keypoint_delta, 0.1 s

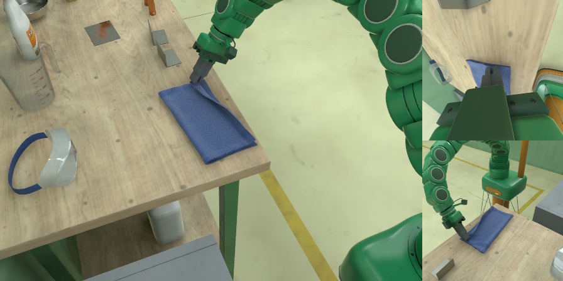R -56 698 839, -51 82 -27, 73 58 36, 4. Camera 728, -2 76 65, 100 2 0

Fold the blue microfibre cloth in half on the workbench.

R483489491491501498558533531
